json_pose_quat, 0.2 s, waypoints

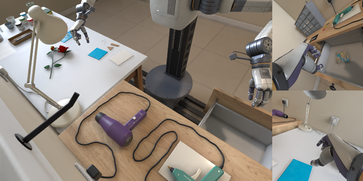R 539 -350 863, 26 45 -85, 93 10 34, 42, tips 12 2 125, 15 75 125, 6 44 75, -10 40 66, -21 39 60. L 363 610 850, 23 23 -95, -77 -55 -32, 30, tips 15 -22 124, 24 -68 125, 6 -68 125, -10 -40 66, -22 -40 59. Base. Camera 955 521 1445, -43 -45 -78, -65 76 -8
{"right": {"position": [0.539, -0.350, 0.863], "rotation": [0.045, -0.614, -0.741, -0.268], "gripper": 0.042, "thumb": [0.012, 0.002, 0.125], "index": [0.015, 0.075, 0.125], "middle": [0.006, 0.044, 0.075], "ring": [-0.010, 0.040, 0.066], "little": [-0.021, 0.039, 0.060]}, "left": {"position": [0.363, 0.610, 0.850], "rotation": [0.157, -0.878, 0.450, -0.051], "gripper": 0.030, "thumb": [0.015, -0.022, 0.124], "index": [0.024, -0.068, 0.125], "middle": [0.006, -0.068, 0.125], "ring": [-0.010, -0.040, 0.066], "little": [-0.022, -0.040, 0.059]}, "base": [0.000, 0.000, 0.000]}

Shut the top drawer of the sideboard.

{"right": {"position": [0.539, -0.349, 0.863], "thumb": [0.011, 0.003, 0.125], "middle": [0.005, 0.044, 0.074], "ring": [-0.009, 0.040, 0.066], "little": [-0.021, 0.039, 0.059]}, "left": {"position": [0.313, 0.605, 0.846], "rotation": [0.204, -0.873, 0.435, -0.080], "gripper": 0.014, "thumb": [0.016, -0.037, 0.121], "index": [0.023, -0.062, 0.123], "middle": [0.006, -0.062, 0.123], "ring": [-0.010, -0.040, 0.063], "little": [-0.021, -0.040, 0.057]}}
